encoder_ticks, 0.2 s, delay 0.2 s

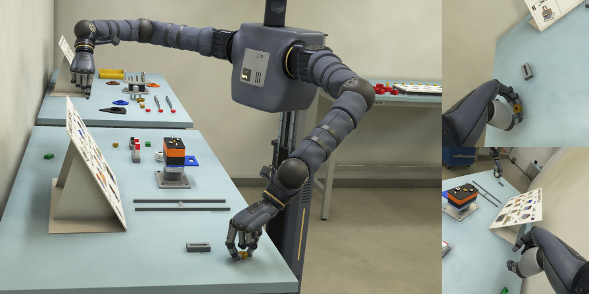R joints 96 59 -94 84 118 -63 -44, 579 -289 1088, 0 0 -100, 45 89 0, 10, tips 16 29 125, 15 65 125, 7 44 74, -10 40 66, -21 39 60. L joints 79 67 -114 61 134 -27 -46, 571 541 866, 0 0 -100, -97 24 0, 15, tips 15 -32 124, 24 -61 125, 6 -62 126, -10 -40 61, -21 -39 56. Torso joints 755. Base. Camera 1465 1550 1490, -60 -76 -27, -79 60 8
3140,2723,981,3002,3387,1327,1546,10,16,29,125,15,65,125,7,44,74,-10,40,66,-21,39,60,2952,2808,747,2746,3574,1745,1529,15,15,-32,124,24,-61,125,6,-62,126,-10,-40,61,-21,-39,56,755,0,0,2048

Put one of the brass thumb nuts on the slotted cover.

3140,2725,981,3004,3387,1327,1546,11,16,29,125,15,64,125,7,44,74,-10,40,65,-21,39,60,2979,2820,735,2765,3549,1738,1556,0,16,-41,122,23,-58,124,6,-58,124,-10,-40,58,-21,-40,52,755,0,0,2048
